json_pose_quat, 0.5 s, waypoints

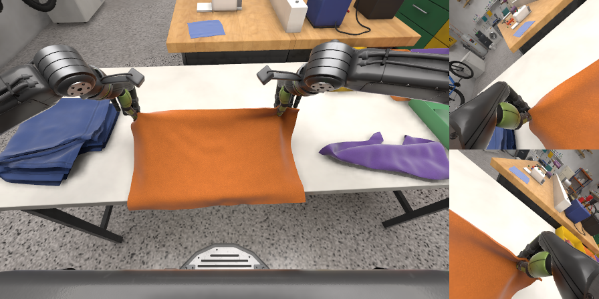R 504 -159 127, 0 0 -100, 100 2 0, 0, tips 16 38 126, 23 51 126, 3 49 125, -12 47 122, -27 49 109. L 492 254 126, 0 0 -100, -100 -3 0, 0, tips 15 -37 125, 21 -50 126, 4 -48 125, -13 -47 121, -28 -49 109. Base. Head 0 55. Camera 98 0 511, 57 0 -82, 0 -100 0
{"right": {"position": [0.504, -0.159, 0.127], "rotation": [0.001, -0.698, -0.716, -0.002], "gripper": 0.000, "thumb": [0.016, 0.038, 0.126], "index": [0.023, 0.051, 0.126], "middle": [0.003, 0.049, 0.125], "ring": [-0.012, 0.047, 0.122], "little": [-0.027, 0.049, 0.109]}, "left": {"position": [0.492, 0.254, 0.126], "rotation": [0.000, -0.718, 0.696, 0.002], "gripper": 0.000, "thumb": [0.015, -0.037, 0.125], "index": [0.021, -0.050, 0.126], "middle": [0.004, -0.048, 0.125], "ring": [-0.013, -0.047, 0.121], "little": [-0.028, -0.049, 0.109]}, "base": [0.000, 0.000, 0.000], "head": [-0.001, 0.961]}

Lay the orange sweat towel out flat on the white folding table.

{"right": {"position": [0.503, -0.159, 0.128], "rotation": [0.000, -0.698, -0.716, -0.003], "thumb": [0.017, 0.058, 0.118], "index": [0.021, 0.041, 0.122], "middle": [0.004, 0.045, 0.123], "ring": [-0.012, 0.048, 0.122]}, "left": {"position": [0.491, 0.255, 0.127], "rotation": [0.003, -0.718, 0.696, -0.001], "thumb": [0.016, -0.055, 0.119], "index": [0.020, -0.039, 0.122], "middle": [0.004, -0.045, 0.123]}, "base": [0.058, 0.002, 0.001], "head": [-0.009, 0.961]}
